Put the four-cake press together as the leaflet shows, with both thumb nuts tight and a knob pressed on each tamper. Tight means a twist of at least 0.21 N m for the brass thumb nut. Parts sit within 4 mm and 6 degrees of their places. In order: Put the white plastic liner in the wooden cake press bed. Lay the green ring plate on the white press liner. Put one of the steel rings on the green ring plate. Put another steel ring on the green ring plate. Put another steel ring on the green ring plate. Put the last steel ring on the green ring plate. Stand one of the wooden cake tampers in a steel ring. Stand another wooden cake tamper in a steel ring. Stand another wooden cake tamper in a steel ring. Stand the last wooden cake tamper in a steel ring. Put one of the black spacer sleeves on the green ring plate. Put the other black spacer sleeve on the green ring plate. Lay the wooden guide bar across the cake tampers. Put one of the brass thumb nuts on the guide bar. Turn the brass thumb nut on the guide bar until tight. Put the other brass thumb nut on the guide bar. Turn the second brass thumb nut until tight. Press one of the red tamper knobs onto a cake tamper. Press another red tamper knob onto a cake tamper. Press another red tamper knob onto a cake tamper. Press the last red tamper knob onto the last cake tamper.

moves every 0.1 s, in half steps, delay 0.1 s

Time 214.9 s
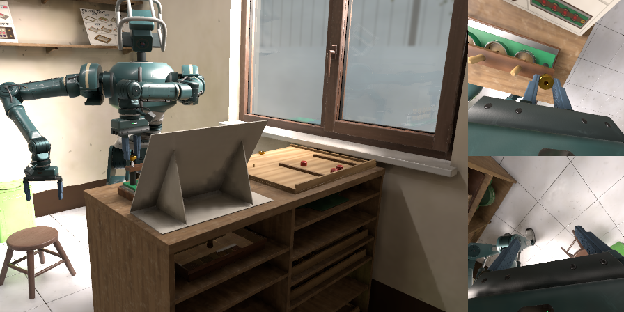C515 R313644618500600500401500485110e269544658 L420584556500600500434500425027e457534621

hold
hold
hold
hold
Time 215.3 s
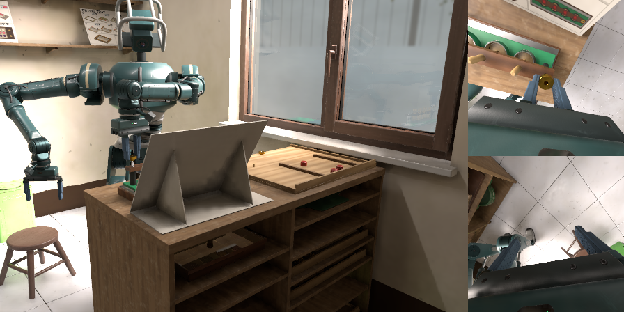C515 R313644618500600500401500485110e269544658 L420584556500600500434500425027e457534621

hold
L501502501
hold
L500504503
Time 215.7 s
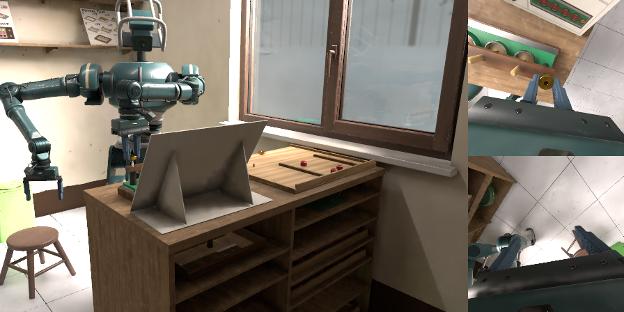C515 R313644618500600500401500485110e269544658 L420584556500600500434500425027e457534621

hold
hold
L500500500
hold
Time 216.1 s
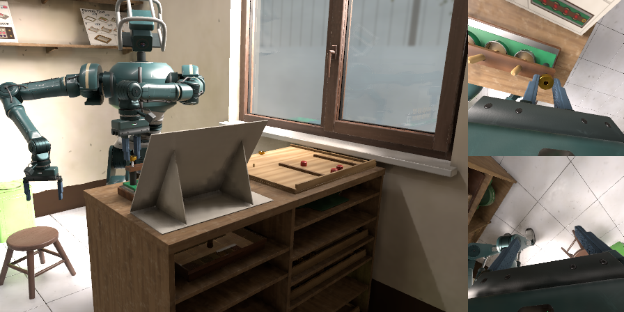C515 R313644618500600500401500485110e269544658 L420584556500600500434500425027e458534621

hold
hold
L500502500
hold
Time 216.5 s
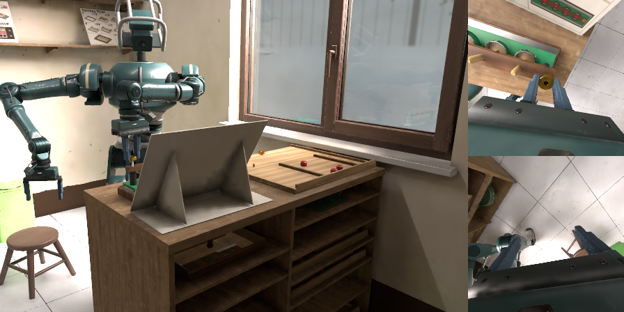C515 R313644618500600500401500485110e269544658 L420584556500600500434500425027e457534621

L500504500
L500504500
L500504500
L500504500500508500500
